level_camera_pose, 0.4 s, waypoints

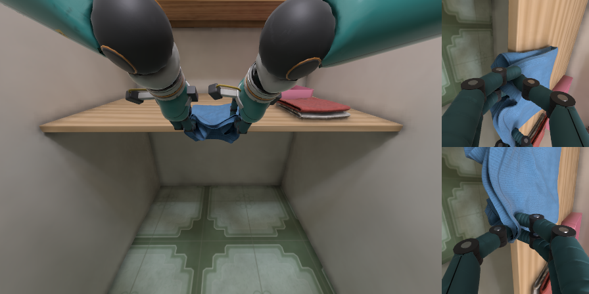R 43 119 379, -15 61 78, 0 -79 61, 0, tips 0 -8 145, 12 6 146, -12 7 145. L -83 116 376, 1 62 79, 0 -79 62, 0, tips 0 5 144, 12 -1 146, -12 -7 146. Base. Head 2 28. Camera 954, 0 47 88, 100 0 0
R511530345485561578500421561000t500500500i500500500m500500500 L479529344501562579500421562000t500500500i500500500m500500500 B500500500 E500500

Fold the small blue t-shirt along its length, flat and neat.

R511526346485561578500421561000t500511495i500492497m500492497 L478526345501562579500421562000t500489495i500508496m500510496
